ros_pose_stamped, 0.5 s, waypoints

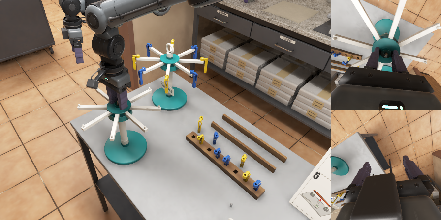R 608 -210 1024, 9 0 -100, 0 -100 0, 94. L 535 170 1036, 0 0 -100, 44 -90 0, 37. Base. Camera 643 820 1594, -28 -68 -68, -92 39 0
right_pose: {position: {x: 0.6078, y: -0.2103, z: 1.0238}, orientation: {x: 0.999, y: 0.000, z: 0.047, w: 0.001}}
right_gripper: {position: 0.0940}
left_pose: {position: {x: 0.5352, y: 0.1701, z: 1.0356}, orientation: {x: -0.974, y: -0.225, z: 0.001, w: 0.001}}
left_gripper: {position: 0.0370}
base: {forward: 0.0000, left: 0.0000, turn_left: 0.000}

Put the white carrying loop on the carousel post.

right_pose: {position: {x: 0.6075, y: -0.2103, z: 1.0238}, orientation: {x: 0.999, y: 0.000, z: 0.047, w: 0.001}}
left_pose: {position: {x: 0.5352, y: 0.1701, z: 1.0456}, orientation: {x: -0.974, y: -0.225, z: 0.002, w: 0.001}}
left_gripper: {position: 0.0488}
